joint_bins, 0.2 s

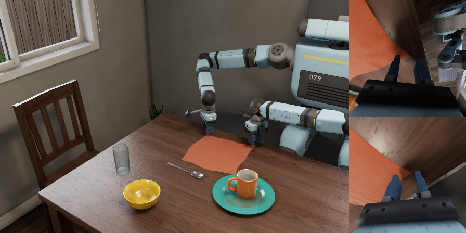R joints 46 76 -58 115 76 -84 -104, 473 -461 31, 0 0 -100, -63 -78 0, 35. L joints 79 -11 -96 81 80 -85 -28, 445 -216 34, 0 0 -100, -85 52 0, 35. Torso joints 158. Camera 1816 352 939, -70 -53 -47, -59 81 -3

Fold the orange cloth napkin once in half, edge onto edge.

128 128 128 128 128 128 131 95 128 128 128 128 128 128 128 94 128
